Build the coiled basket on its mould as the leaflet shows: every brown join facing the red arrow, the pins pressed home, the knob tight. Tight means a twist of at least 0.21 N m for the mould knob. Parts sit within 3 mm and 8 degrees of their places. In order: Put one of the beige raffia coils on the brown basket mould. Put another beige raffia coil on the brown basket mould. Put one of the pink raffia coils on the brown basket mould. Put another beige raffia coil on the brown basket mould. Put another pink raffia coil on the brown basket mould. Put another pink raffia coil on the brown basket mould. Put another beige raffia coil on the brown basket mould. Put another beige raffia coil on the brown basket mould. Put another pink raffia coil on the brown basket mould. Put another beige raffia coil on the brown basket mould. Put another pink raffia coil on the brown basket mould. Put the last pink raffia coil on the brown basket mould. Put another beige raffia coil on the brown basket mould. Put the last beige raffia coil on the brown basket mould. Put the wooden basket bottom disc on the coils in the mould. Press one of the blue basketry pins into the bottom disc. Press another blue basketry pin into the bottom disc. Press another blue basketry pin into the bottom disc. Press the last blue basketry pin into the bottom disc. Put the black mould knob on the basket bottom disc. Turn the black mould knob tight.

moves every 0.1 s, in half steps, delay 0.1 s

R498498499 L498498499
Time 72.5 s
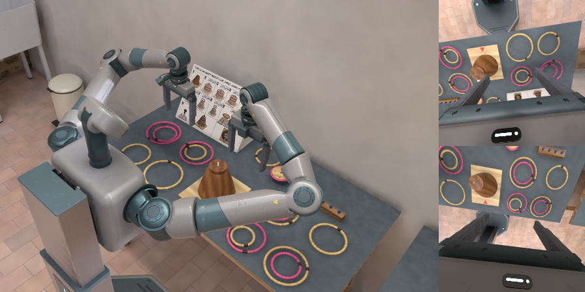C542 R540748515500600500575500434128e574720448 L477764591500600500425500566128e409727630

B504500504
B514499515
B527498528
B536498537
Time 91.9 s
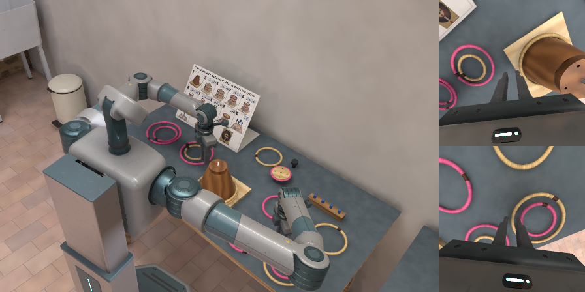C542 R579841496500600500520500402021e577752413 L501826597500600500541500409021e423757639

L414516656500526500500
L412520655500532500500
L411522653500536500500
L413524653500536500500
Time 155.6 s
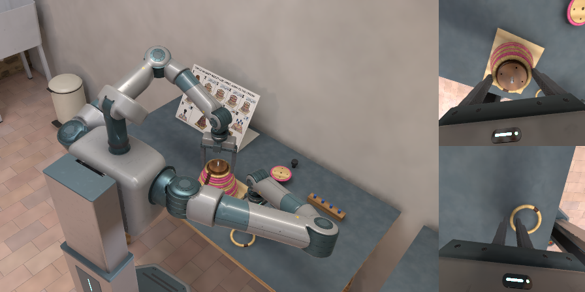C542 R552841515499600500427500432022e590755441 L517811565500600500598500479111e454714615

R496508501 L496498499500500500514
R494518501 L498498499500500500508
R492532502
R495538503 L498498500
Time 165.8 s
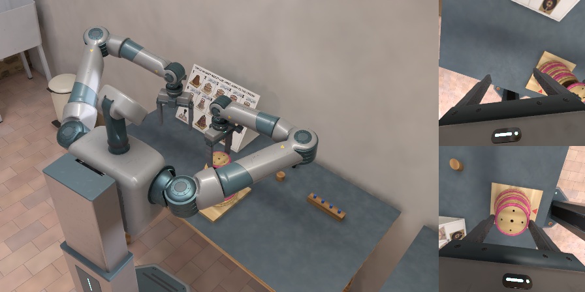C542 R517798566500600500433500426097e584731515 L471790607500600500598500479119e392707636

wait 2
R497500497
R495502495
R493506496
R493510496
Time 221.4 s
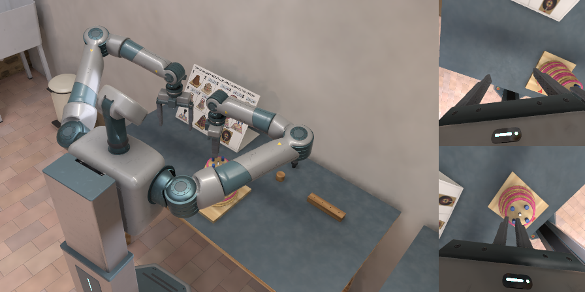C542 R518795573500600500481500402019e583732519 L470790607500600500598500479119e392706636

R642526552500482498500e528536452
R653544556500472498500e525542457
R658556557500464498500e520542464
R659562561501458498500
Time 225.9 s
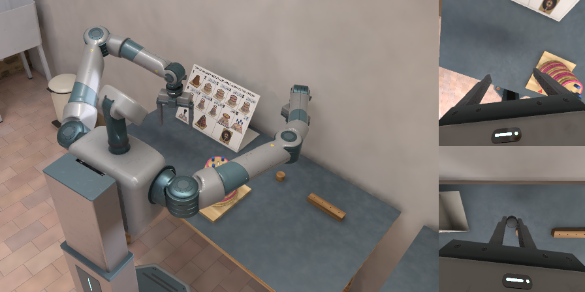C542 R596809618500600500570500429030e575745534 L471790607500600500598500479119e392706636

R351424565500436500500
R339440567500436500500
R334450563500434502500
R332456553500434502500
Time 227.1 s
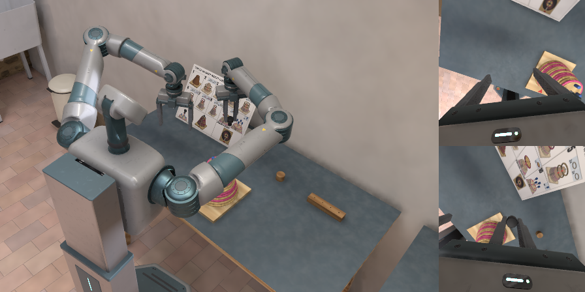C542 R528786615501600501597498526030e567732542 L470790607500600500598500479119e392706636

R459474329497436503500
R462484326496438501500
R465502327496446501500
R467518337496458501500e544514426
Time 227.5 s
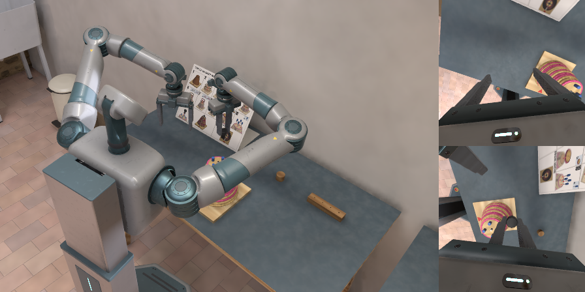C542 R520783585501600502579498561030e579730525 L471790607500600500598500479119e392706636

R476538368496472501500
R483550403
R492546442
R496536468
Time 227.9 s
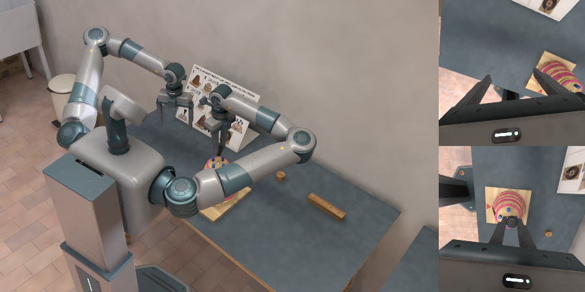C542 R517789567501600501571499570030e584734517 L471790607500600500598500479119e392706636

hold
hold
R499502496
hold
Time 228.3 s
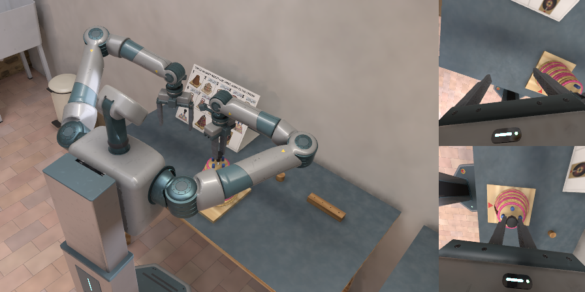C542 R517792566500600500571500570030e584736516 L471790607500600500598500479119e392706636

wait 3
R498500499
R498502499
R498506499
R498508499
R498510499
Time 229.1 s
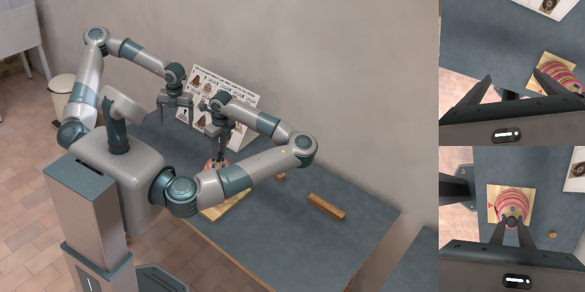C542 R517793566500600500571500570030e584737516 L471790607500600500598500479119e392706636

R500510498
R500510498
R500510498
R500510500
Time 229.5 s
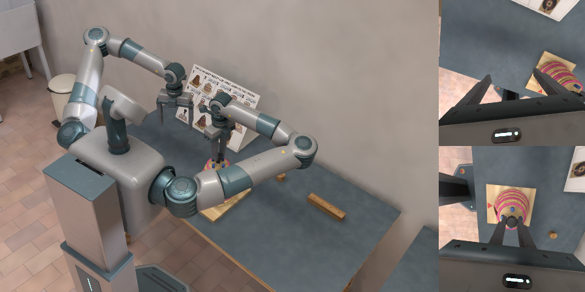C542 R517795566500600500571500570030e585738516 L471790607500600500598500479119e392706636

R500508500
hold
hold
hold
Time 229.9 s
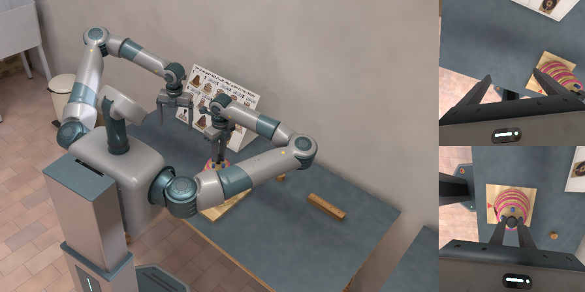C542 R517795566500600500571500570030e585739516 L471790607500600500598500479119e392706636

R500506500500546500500e500492498
R500506500500592500500
R500506500500628500500
R500506500500642500500
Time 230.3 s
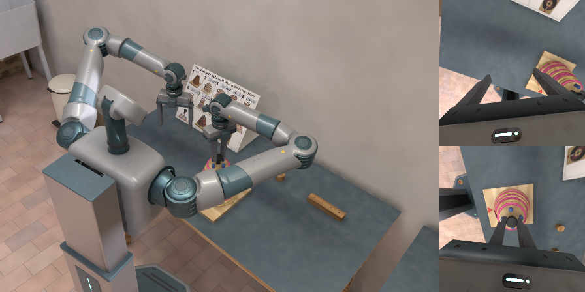C542 R517795566500600500592500539030e585736516 L471790607500600500598500479119e392706636

R500506500502646500500e497482497
R500506500502648500500
R498506500500648500500
R498506500500650500500e497476497
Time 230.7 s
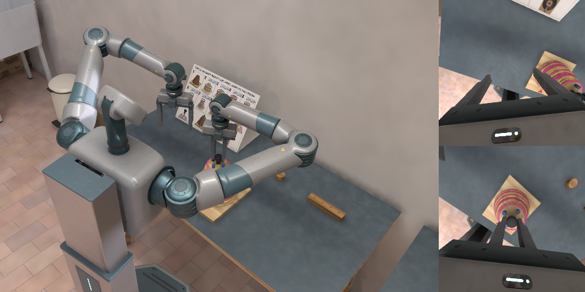C542 R517796566500600500592500460030e585733515 L471790607500600500598500479119e392706636

R498506499500650500500
R498506499500650500500
R498506499500650500500
R498506499500650500500e497480497
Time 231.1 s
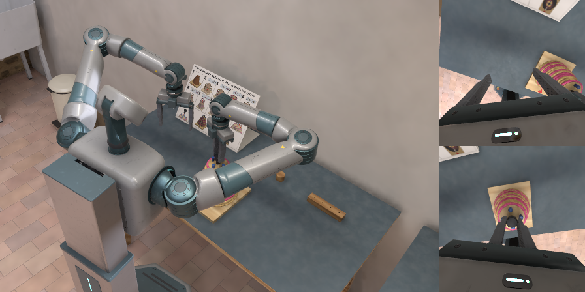C542 R517796566500600500533500406030e584729514 L471790607500600500598500479119e392706636

R498506499500648500500
R498506500500648500500
R498506500500648500500e495478497
R498506500500650500500
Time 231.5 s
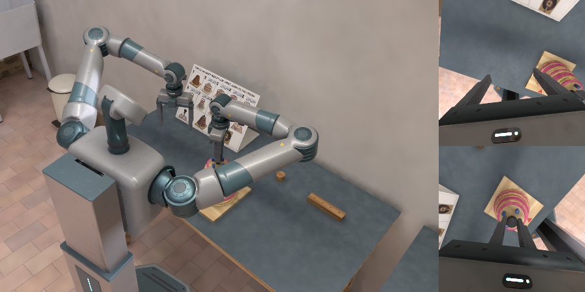C542 R517796565500600500453500412030e584725513 L471790607500600500598500479119e392706636

R498506500500650500500
R498506500500650500500e495476497
R498506500500650500500
R498506500500650500500
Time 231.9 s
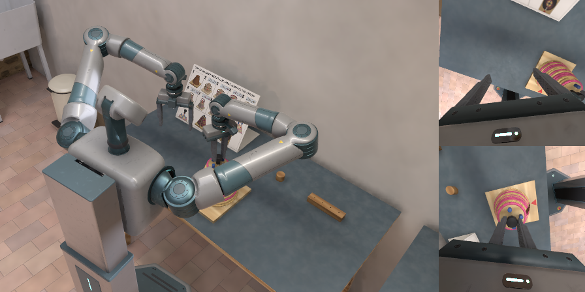C542 R517796565500600500406500465030e583722513 L471790607500600500598500479119e392706636

R500506500500650500500e491474498
R500506500500650500500
R500506500500648500500
R500506500500648500500e491474498
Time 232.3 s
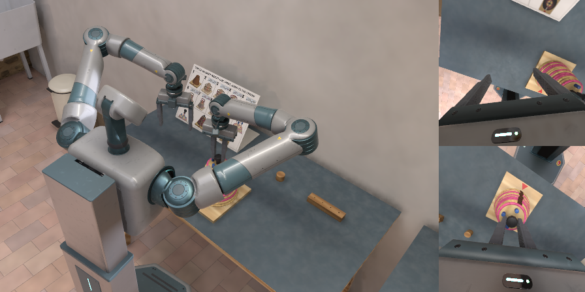C542 R517796565500600500411500545030e582717512 L471790607500600500598500479119e392706636

R500506500500650500500
R500506500500644500500
R500506500500620500500
R500506500500588500500
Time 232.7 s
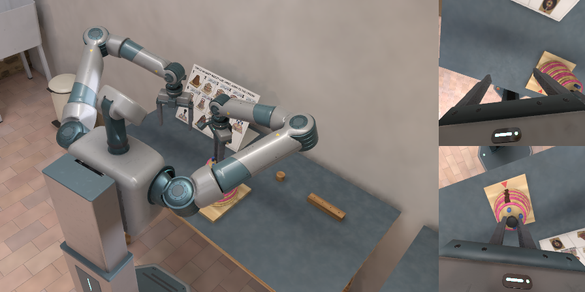C542 R517796565500600500478500597030e580711511 L471790607500600500598500479119e392706636

R500506500500556500500
R500506500500534500514
R500506498500518500509
R498504499e497496503
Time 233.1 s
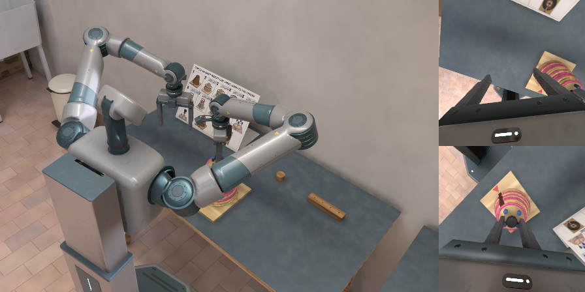C542 R517797566500600500503500600039e579711511 L471790607500600500598500479119e392706636

hold
R498498499502494500500
R498498499502454500500
R500500498502408500500
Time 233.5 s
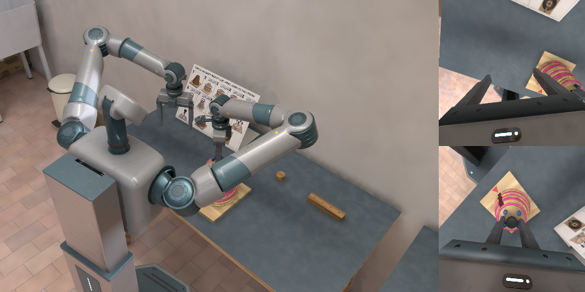C542 R517797566500600500502500600039e579710511 L471790607500600500598500479119e392706636

R500500498500374500500e510530506
R498498499500358500500
R498498499500352500500
R498498499500350500500e510532506
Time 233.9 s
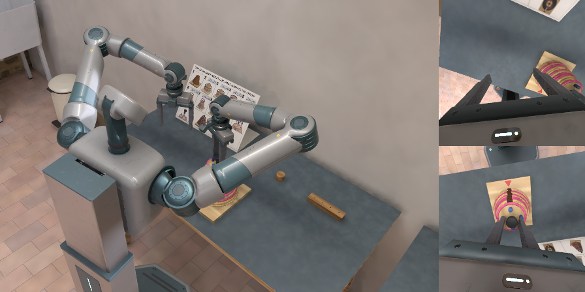C542 R517797566500600500439500579039e580714511 L471790607500600500598500479119e392706636

R498498499500350500500
R500498498500350500500
R500498498500350500500e508530506
R500498500500350500500
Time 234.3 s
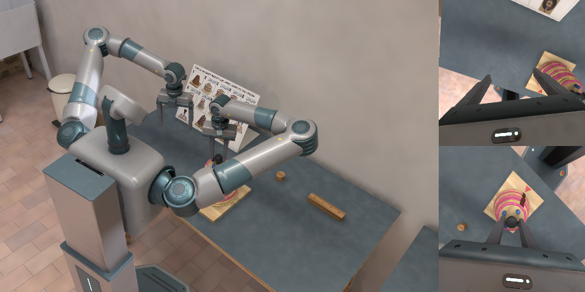C542 R517797565500600500400500498039e582720512 L471790607500600500598500479119e392706636

R500498500500350500500
R498498499500350500500e506530507
R498498499500350500500
R498500499500350500500
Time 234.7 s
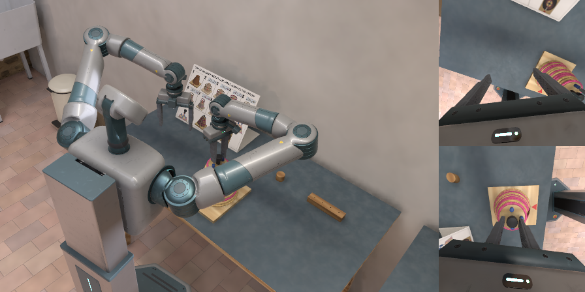C542 R517796566500600500435500424039e583724513 L471790607500600500598500479119e392706636

R498498499500350500500e505528505
R498500499500350500500
R498498499500350500500e503524505
R500500498500350500500
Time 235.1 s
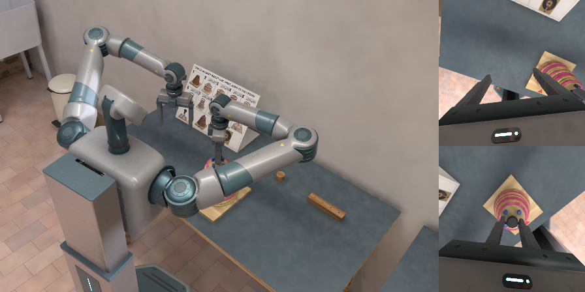C542 R517797566500600500513500401039e584729514 L471790607500600500598500479119e392706636

R500498498500350500500
R499500496500350500500e501526506
R498498499500350500500
R498498499500350500500
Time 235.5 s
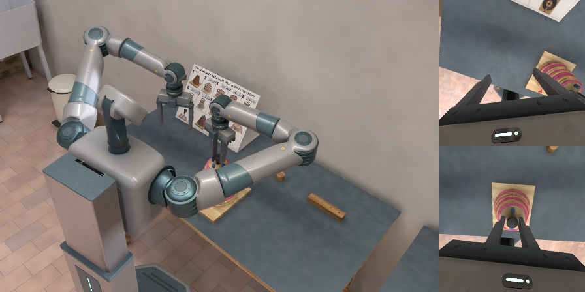C542 R517797566500600500576500435039e584732515 L471790607500600500598500479119e392706636

R500498498500350500500e503524503
R500498498500356500500
R500498498500396498500
R500498498500440498500
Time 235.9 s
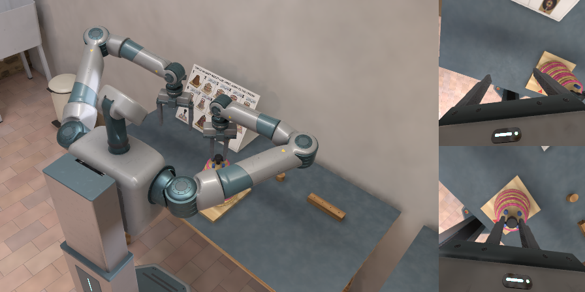C542 R517796566500600500599500517039e585736515 L471790607500600500598500479119e392706636

hold
hold
hold
hold
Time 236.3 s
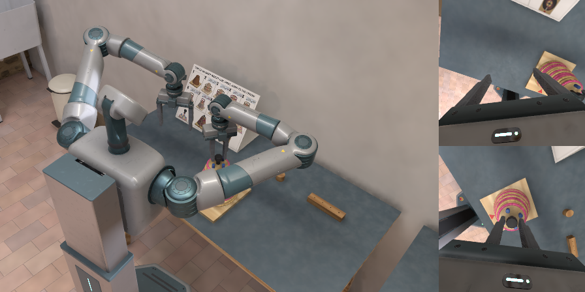C542 R517796566500600500596500527039e585737516 L471790607500600500598500479119e392706636

hold
R498498499500500500461
R500498498
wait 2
R500500500500526500500
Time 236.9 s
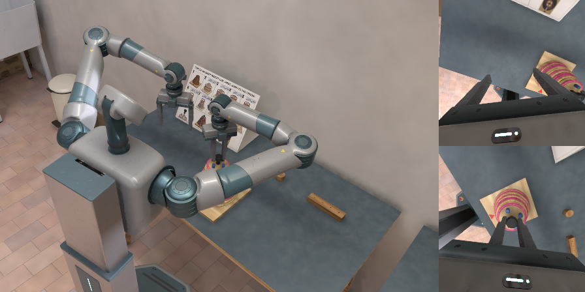C542 R517796566500600500596500527030e585737516 L471790607500600500598500479119e392706636

R500500500500570500500e500490498
R498500500502612500500
R498500499502636500500
R498500499502646500500e499476494
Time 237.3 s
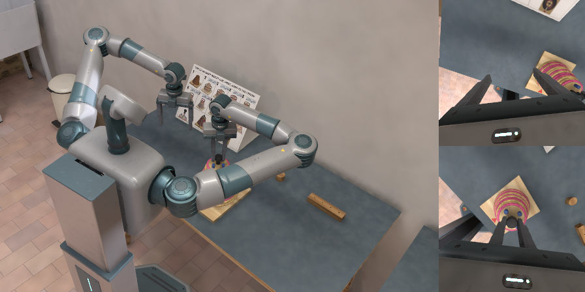C542 R517796566500600500599499489030e584734515 L471790607500600500598500479119e392706636

R498500499502650500500
R498500499502650500500
R498500499502652500500e499478494
R498500499500652500500
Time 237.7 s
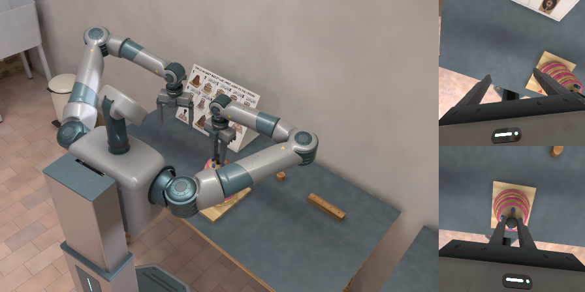C542 R517796566500600500567500426030e584731515 L471790607500600500598500479119e392706636

R498500499500652500500
R496502499500650500500e495474497
R496502499502650500500
R498502499502650500500
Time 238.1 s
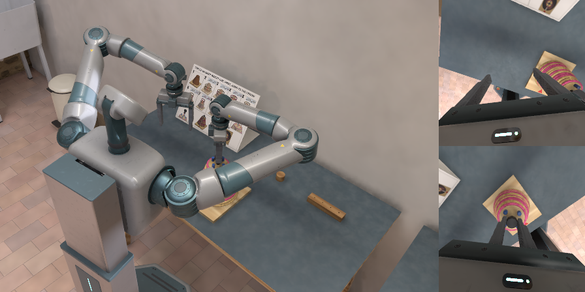C542 R517796565500600499489499401030e584728514 L471790607500600500598500479119e392706636

R498502500500652500500
R498502500500656500500e497476495
R500500500502658500500
R500500500502658500500
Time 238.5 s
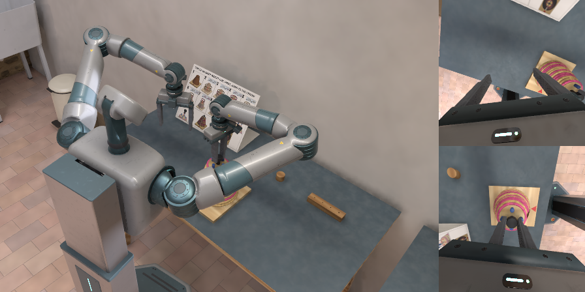C542 R517796565500600500418500442030e583723513 L471790607500600500598500479119e392706636

R500500500502656500500e493472496
R500502500500654500500
R500502500500652498500
R500502500500652498500e491470498
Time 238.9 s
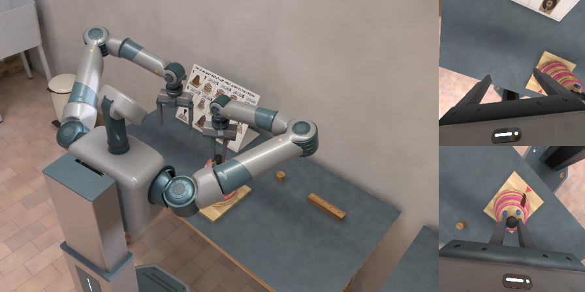C542 R517797565499600500407500535030e582718512 L471790607500600500598500479119e392706636

R500502500500652500500
R500502500500654500500
R500502502500634498500e488472503
R500502502500602498500
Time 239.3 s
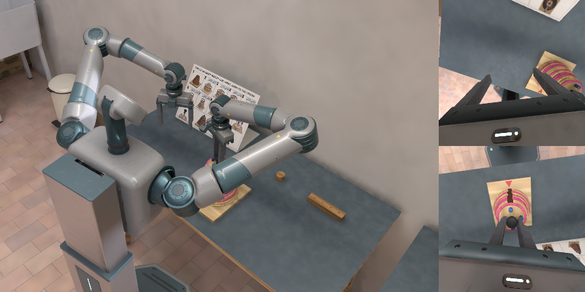C542 R517797565500600500455500589030e581714511 L471790607500600500598500479119e392706636

R500502500500566498500
R500502500500538500514
R500502500500520500509
hold
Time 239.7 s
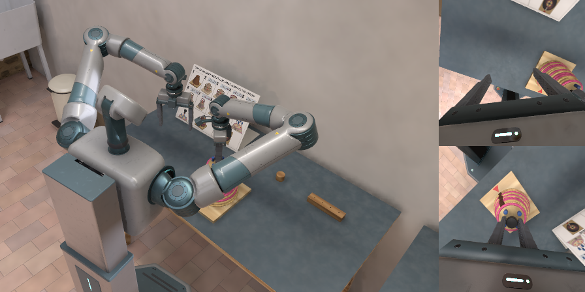C542 R517797566500600500500500600044e579711511 L471790607500600500598500479119e392706636

hold
hold
R497498497500466498500
R498498499500420500500
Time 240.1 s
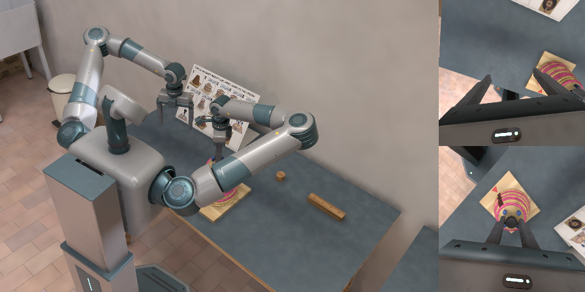C542 R517797566500600500504500600039e579711511 L471790607500600500598500479119e392706636

R498500499500382500500e508526506
R500498498500362500500
R499498496500354500500
R498498499500350500500e511530503
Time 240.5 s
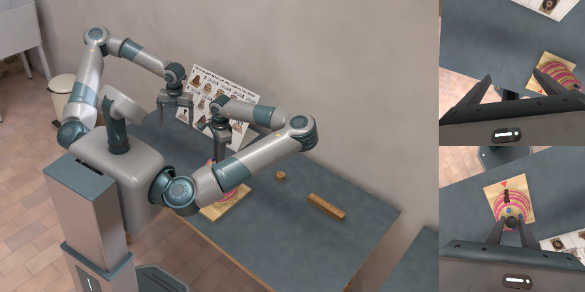C542 R517797566500600500453500588039e580714512 L471790607500600500598500479119e392706636

R500498498500350500500
R500498498502350500500
R500498498500350500500e509530504
R498498499500350500500
